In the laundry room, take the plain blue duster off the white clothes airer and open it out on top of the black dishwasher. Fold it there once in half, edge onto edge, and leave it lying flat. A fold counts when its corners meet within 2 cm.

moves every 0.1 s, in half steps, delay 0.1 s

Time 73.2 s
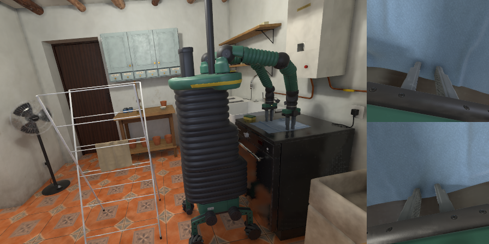C516 R682622561500600499599500517031e639499523 L672622621500600500401500483031e626490614

hold
hold
hold
R498498500 L498498502
R498500500 L498500502
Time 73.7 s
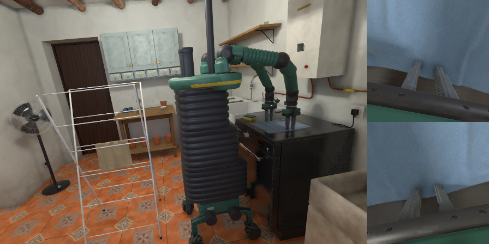C516 R682622561500600499599500517031e639500523 L671622621500600499401500483031e626489615

R498502502 L498502502
R498502502 L498502500
R496502501 L498504500
hold
R498502502502500500490 L498504502500500500490
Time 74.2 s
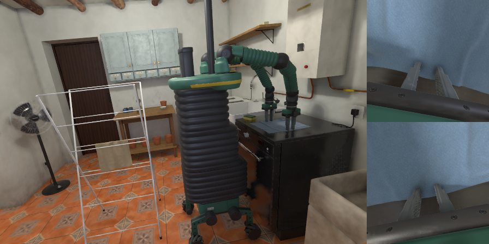C516 R682622560500600499599500517031e639500523 L672622621500600500401500483031e626490615

R502504502502500500490 L502504502500500500490
R504504501500500500490 L502504500498500500490
R504504501500500500493 L504504501
R504502501500500500492 L504504503500500502492
R506502503 L504504503
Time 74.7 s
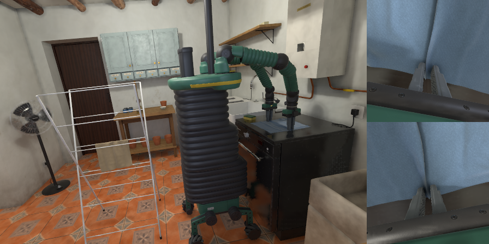C516 R683622561500600500599500517009e639501524 L673622621500600499401500483009e626491615

R506502503500500500495 L504504501500500500495
R506504501 L504504501
R504504501 L504502501
hold
hold
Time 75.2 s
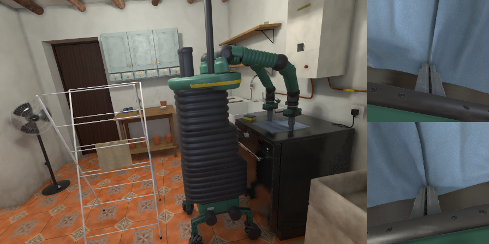C516 R684622561500600500599500517002e639502524 L674622621500600500401500483002e626492615

R500502502500500500490
hold
R500500502 L498500502
R502486500 L502486502
R504466501 L506466503
